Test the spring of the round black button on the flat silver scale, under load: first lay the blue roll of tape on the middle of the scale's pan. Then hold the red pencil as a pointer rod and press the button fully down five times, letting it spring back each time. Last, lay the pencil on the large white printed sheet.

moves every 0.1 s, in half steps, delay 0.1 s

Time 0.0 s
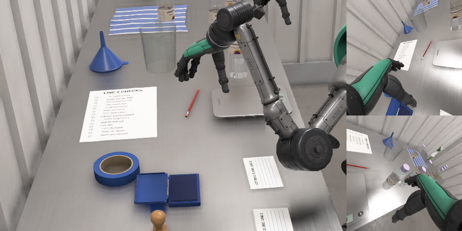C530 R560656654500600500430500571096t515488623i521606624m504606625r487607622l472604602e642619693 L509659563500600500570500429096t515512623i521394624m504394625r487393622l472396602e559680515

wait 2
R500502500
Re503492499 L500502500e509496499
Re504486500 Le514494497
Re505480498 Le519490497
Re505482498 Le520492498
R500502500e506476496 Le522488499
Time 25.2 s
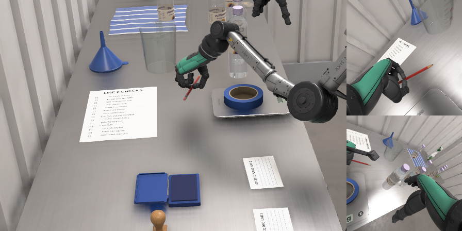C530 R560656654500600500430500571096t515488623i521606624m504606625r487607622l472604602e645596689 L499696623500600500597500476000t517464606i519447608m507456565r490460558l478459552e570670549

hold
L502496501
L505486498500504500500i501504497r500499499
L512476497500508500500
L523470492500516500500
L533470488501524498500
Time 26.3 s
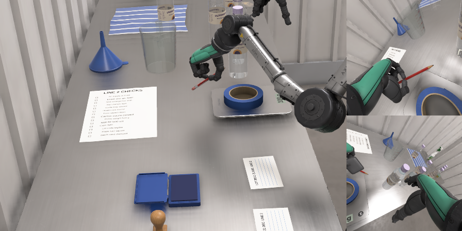C530 R560656654500600500430500571096t515488623i521606624m504606625r487607622l472604602e645596689 L512688619500600501584500445000t517464606i519447608m507455563r490458556l478458551e572669538

L555498484501540498500
L555504484502540496500
L555510484502538496500
L549516486501534498500
L541520491501528498500
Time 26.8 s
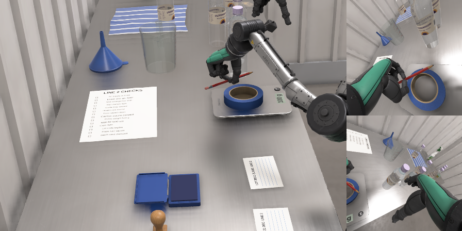C530 R560656654500600500430500571096t515488623i521606624m504606625r487607622l472604602e645596689 L526689615502600502561500420000t517464606i519447608m507455563r490458556l478458551e577667525

L527522492501520498500
L516522494501512498500
L507516494
hold
hold
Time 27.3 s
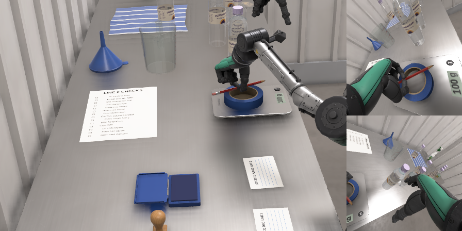C530 R560656654500600500430500571096t515488623i521606624m504606625r487607622l472604602e645596689 L531694614503600502550500413000t517464606i519447608m507455563r490458556l478458551e580667520

hold
L501508503
L503516503
L503520503
L501516503t501498499r500499500
L502510501t500499500i500501499
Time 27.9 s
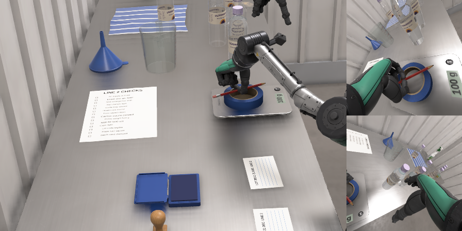C530 R560656654500600500430500571096t515488623i521606624m504606625r487607622l472604602e645596689 L532696614503600502550500413000t517464606i519447608m507455563r490458556l478458551e581667520

Lt500501500i500499500r500501500
L500500500t500501500i500498500r500501500
Lt500502500i500498500
Lt500503500i500497500
Lt500506500i499493500m500500502r500500501l500501501
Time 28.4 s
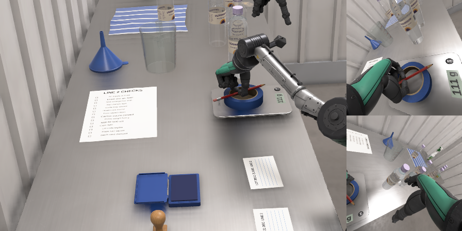C530 R560656654500600500430500571096t515488623i521606624m504606625r487607622l472604602e645596689 L532698614503600502550500413000t518465606i519445608m507455563r490458556l478458551e581667520

Lt500507500i499490500m500501506r500502503l500500503
Lt500504500i499492500m500502507r500501506l500501504
Li499496500m500501507
L500498500m500500505r500500503l501503504
L502488501r500500502l501502503
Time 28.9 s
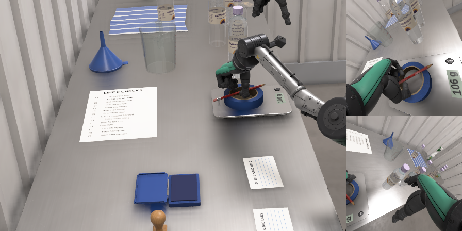C530 R560656654500600500430500571096t515488623i521606624m504606625r487607622l472604602e645596689 L532698614503600502550500413011t517472606i518434608m507457571r490460562l478459555e581667520

L506474502r500500502l501501503
L516460503504502495500m500500501r500500502
L527456503506502492500r500500502l500500502
L526462505504500491500l500500501
L519472506503500493500
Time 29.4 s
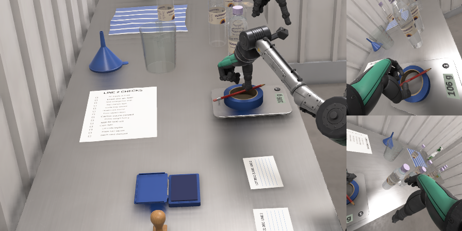C530 R560656654500600500430500571096t515488623i521606624m504606625r487607622l472604602e645596689 L535691615506600504549501413011t518472606i518434608m507457574r490460565l479461559e581667520

L510484507
hold
hold
hold
hold
Lt500503504i499496505m499500504r500500502
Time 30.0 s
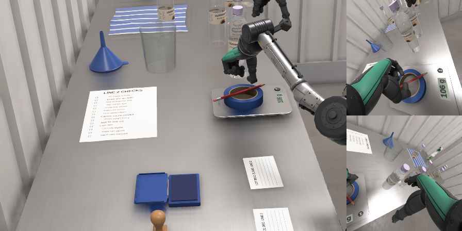C530 R560656654500600500430500571096t515488623i521606624m504606625r487607622l472604602e645596689 L537687616509599505549500413011t518472606i518434608m507457574r490460565l479461560e580667521

Lt500513514i499484515m499497520r499501514l501501504
Lt500525518i501469517m498476542r498490539l501499526
Lt499533512i503467508m498445544r496456552l497476546
Lt500526503i505479500m499448528r498440540l491442539
Lt498514499m500463508r499451515l491441516
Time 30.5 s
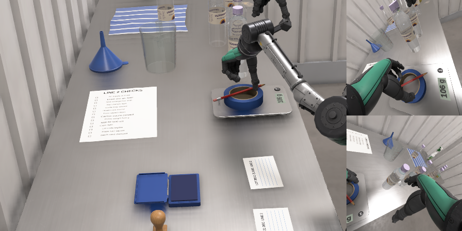C530 R560656654500600500430500571096t515488623i521606624m504606625r487607622l472604602e645596689 L537687616509599505549500413078t517502625i519399625m504420623r487435617l477450600e580667521

Lt498506499m500483500r501473500l497464498
Lt498503499r500487498l501487495
Lr500493499l501493496
hold
hold
hold
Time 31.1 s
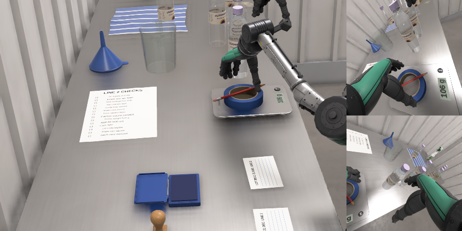C530 R560656654500600500430500571096t515488623i521606624m504606625r487607622l472604602e645596689 L537687616509599505549500413096t515512623i521395624m504394625r487393622l472398604e580667521

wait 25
L500502500t500491502i500508501m500503500r500503500l500504502
L500504500t500486502i500513501m500509500r500509500l500508504
L500508500500502500500t500484501i500515501m500512500r500511500l500511505
L499510502t500488500i500513500m500512500r500511500l500512503
L499514502500502500500t500490500i500512500m500512500r500511500l500512501
L499514502500504500500t500488500i500512500m500512500r500511500l500511500
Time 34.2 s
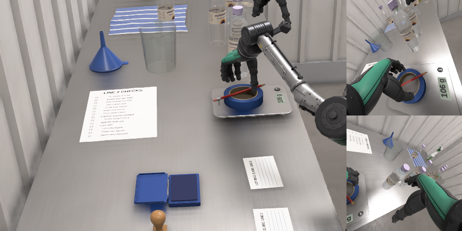C530 R560656654500600500430500571096t515488623i521606624m504606625r487607622l472604602e645596689 L537689616509599505549500413069t515494624i521414625m504408625r488407622l473414610e580667521

L499512502t500487500i500512500m500512500r500511500l500510500
L499510502500502500500t500490500i500512500m500512500r500512500l500512500
L499508502500502500500t500491500i500512500m500512500r500512500l500510500
L502508501t500491500i500505500m500512500r500512500l500504500
L502506501t500498500m500504500r500510500l500502500
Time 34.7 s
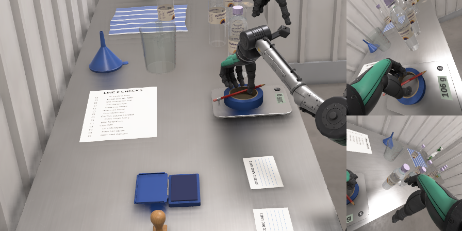C530 R560656654500600500430500571096t515488623i521606624m504606625r487607622l472604602e645596689 L537692617509599505546500411033t515478625i521433626m504427625r488425622l472431609e580667521

L500508500t500496499i500504499m500501500r500507500
L500508500t500498500i500503500m500502500r500502500
L500510500t500498500i500501500m500501500r500502500l500501500
Lt501493498i500502499m500503499
Lt500499500i499500500m500501500
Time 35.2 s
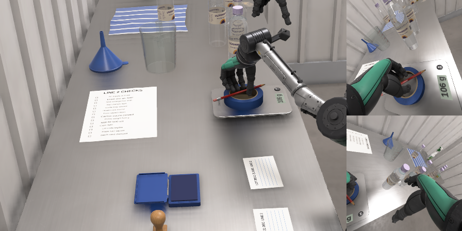C530 R560656654500600500430500571096t515488623i521606624m504606625r487607622l472604602e645596689 L537694617509599505546500411025t515473624i521435625m504432625r488434622l472432609e581667521

Lt500495499i500503500m500502500
Lt500492498i500505499m500502499
Lt500501500i500499500m500501500
Lt500504501m500501500
L500500500i500496501m500501501
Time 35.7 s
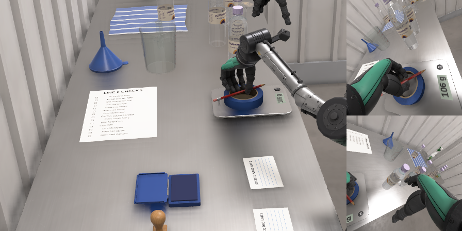C530 R560656654500600500430500571096t515488623i521606624m504606625r487607622l472604602e645596689 L537694617509599505546500411016t515467623i521438625m504434625r488435622l472433609e581668521

Lt500498501i500503500m500504500r500506500l500505500
Li500504500m500505500
Lt500496500i500504500m500505500r500506500l500505500
Lt500496500i500504500m500505500r500506500l500506500
Lt500496500i500504500m500505500r500506500l500506500
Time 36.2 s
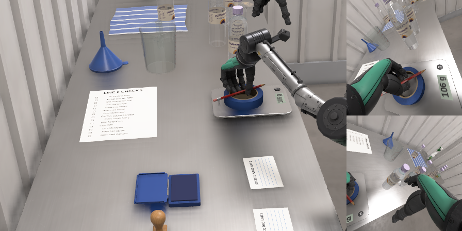C530 R560656654500600500430500571096t515488623i521606624m504606625r487607622l472604602e645596689 L537694617509599505546500411012t515467624i521440625m504440625r488441622l472438609e581668521

Lt500496500i500504500m500505500r500506500l500506500
Lt500496500i500504500m500505500r500505499l501505500
Lt499500500i500505500m500505500
L500496500t500497499i500501500m500500499r500501499l500503500
L501488498t500491497i500503499m500500499r500501500
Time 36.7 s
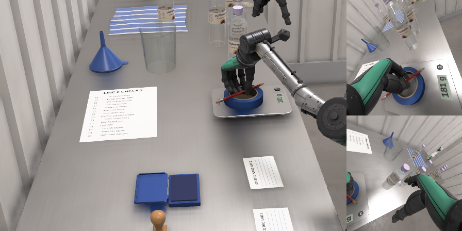C530 R560656654500600500430500571096t515488623i521606624m504606625r487607622l472604602e645596689 L537694617509599505546500411005t515465625i521445626m504446626r487448622l473446609e581668521

L500476500t501484495i500505498m500501499r500501500
L502466501t501484495i500507497m500503499
L502464501i499509496m500505498r501504498
L502468501l501501500
L500480500
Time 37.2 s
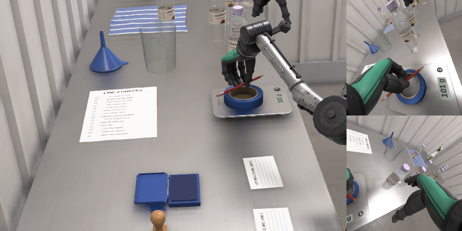C530 R560656654500600500430500571096t515488623i521606624m504606625r487607622l472604602e645596689 L537688617509599505546500411003t516462624i521444626m504446625r487449622l472448609e579667521

L500490500r500501499
hold
hold
hold
L502490501503500497500
L506478502508500492500
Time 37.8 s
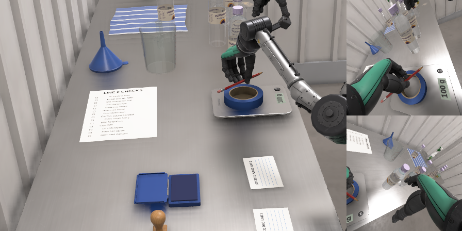C530 R560656654500600500430500571096t515488623i521606624m504606625r487607622l472604602e645596689 L537686617509599505546500411002t516462624i520444625m504446625r487449621l473449609e578666521

L507472503513498486500
L508472506515498480500
L512472507520498474500
L516474509525496472500
L519478506527496468500
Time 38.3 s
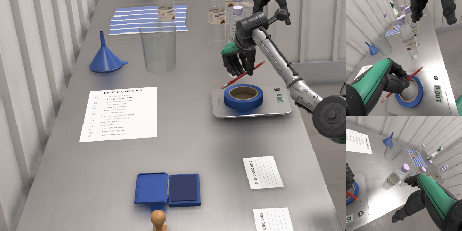C530 R560656654500600500430500571096t515488623i521606624m504606625r487607622l472604602e645596689 L540679618522596516548504412002t516462624i520444625m504446625r487449621l473449609e579667523

L520480504527496468500
L518482503527496468500t499486495m501503499
L517484505526496470500
L517486507526496470500
L518488508527496468500
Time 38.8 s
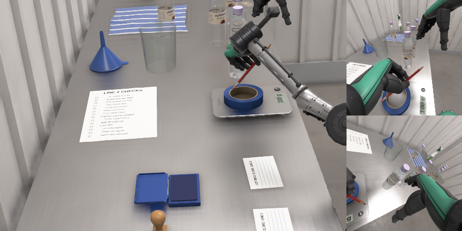C530 R560656654500600500430500571096t515488623i521606624m504606625r487607622l472604602e645596689 L545674621545580538553510416003t516462624i520444625m504446625r487449621l473449609e587672525

L520490509527496468500
L520492509524498469500
L520492509524498469500
L519494506527496468500
L521496507527496468500
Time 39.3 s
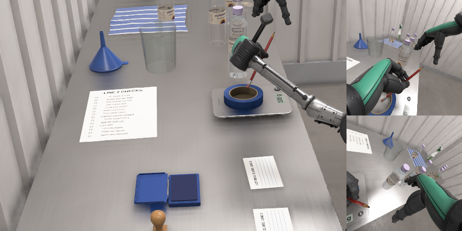C530 R560656654500600500430500571096t515488623i521606624m504606625r487607622l472604602e645596689 L550670623563555555558514420003t516462624i520444625m504446625r487449621l473449609e596677529

L521496507526496470500
L522498509526496470500
L522500509527496468500m500504498r500501500e539506506
L524502510527496468500e533502494
L521504511524498469500e525498487
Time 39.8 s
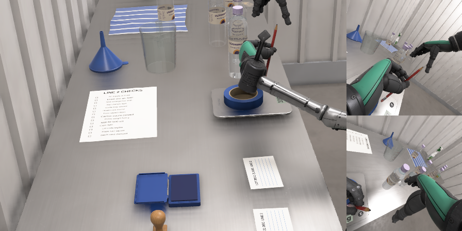C530 R560656654500600500430500571096t515488623i521606624m504606625r487607622l472604602e645596689 L556668626571522567565515426003t516462624i520444625m504446625r487449621l473449609e607680533

L519508510522498473500e522496490
L518512508518498477500e518496488
L516518504514498482500e517498492
L510520502509498489500e511500494
L506512502505498493500e505498498
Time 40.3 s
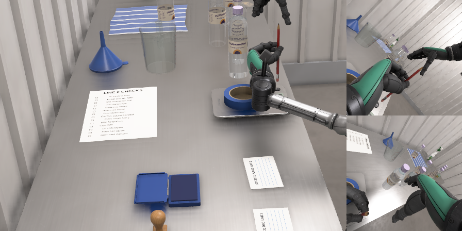C530 R560656654500600500430500571096t515488623i521606624m504606625r487607622l472604602e645596689 L561669628571493570570513430002t516462624i520444625m504446625r487449621l473449609e613680530

hold
hold
hold
hold
L498506499502500505500
L496514498503500508500e491500496
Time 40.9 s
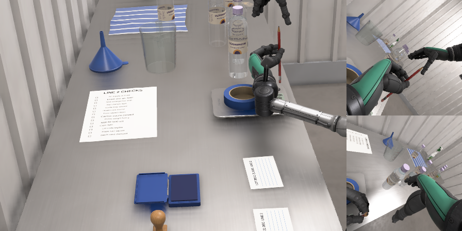C530 R560656654500600500430500571096t515488623i521606624m504606625r487607622l472604602e645596689 L561671628571490570571512430002t516462624i520444625m504446625r487449621l473449609e613680530

L496518498503500508500e486498492
L498518499e487496490
L500514500501500503500e494498498
L503514499
L502512501
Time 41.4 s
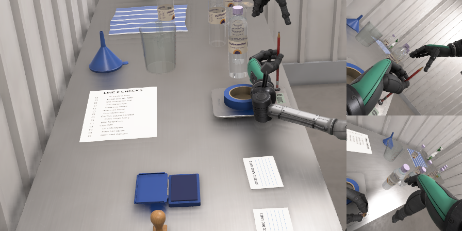C530 R560656654500600500430500571096t515488623i521606624m504606625r487607622l472604602e645596689 L561675628571492570570517431002t516462624i520444625m504446625r487449621l473449609e611679529

L502512501
L499508502
hold
hold
hold
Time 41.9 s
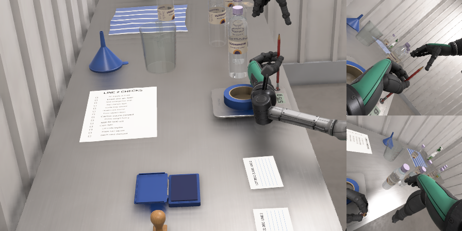C530 R560656654500600500430500571096t515488623i521606624m504606625r487607622l472604602e645596689 L561677628571492570570518431002t516462624i521444625m504446625r487449621l473449609e611680530

L498488499
L498476499
L500478500
L500492500
L500506500
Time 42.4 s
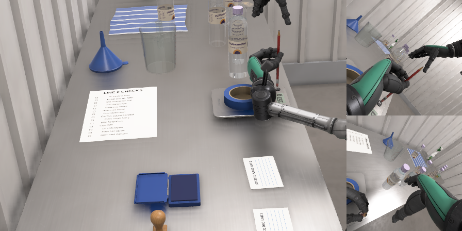C530 R560656654500600500430500571096t515488623i521606624m504606625r487607622l472604602e645596689 L561674628571492570570517431002t516462624i521444625m504446625r487449621l473449609e611679529

L500514500
L502518501
L502518501t498486495r501502499
hold
hold
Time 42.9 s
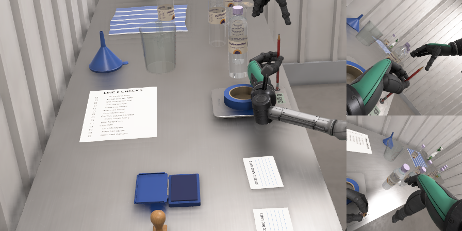C530 R560656654500600500430500571096t515488623i521606624m504606625r487607622l472604602e645596689 L561677628571492570570517431002t516462624i521444625m504446625r488449621l473449609e611680530

hold
hold
L500490500
L500478500
L498478499
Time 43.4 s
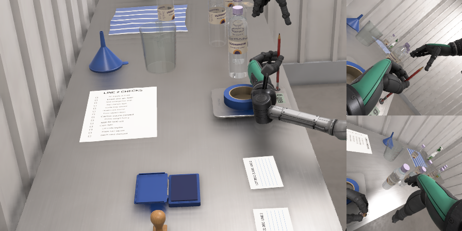C530 R560656654500600500430500571096t515488623i521606624m504606625r487607622l472604602e645596689 L561676628571492570570517431002t515462624i521444625m504446625r488449621l473449609e611680530

L499490497
L500506496
L502514496
L501518498
L502516501
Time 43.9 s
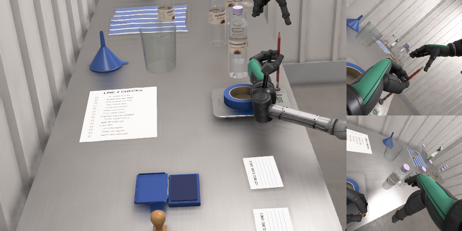C530 R560656654500600500430500571096t515488623i521606624m504606625r487607622l472604602e645596689 L561676628571492570570517431002t515462624i520444625m504446625r488449621l473449609e611679529

L500510500
L500506500
hold
hold
L500490500
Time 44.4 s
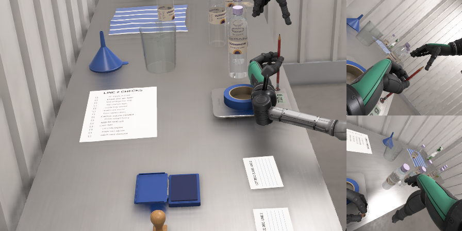C530 R560656654500600500430500571096t515488623i521606624m504606625r487607622l472604602e645596689 L561677628571492570570518431002t516462624i521444625m504446625r488449621l473449609e612680530

L502478501t498487495r500501500
L501478503
L503490503
L501504503
L499512502
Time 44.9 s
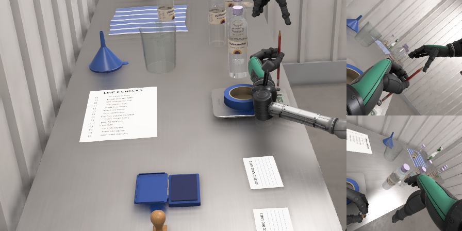C530 R560656654500600500430500571096t515488623i521606624m504606625r487607622l472604602e645596689 L561674628571492570570517431003t515463624i520444625m504446625r488449622l473449609e612679529

L497518501
L498516499
L500510500
hold
L500504500
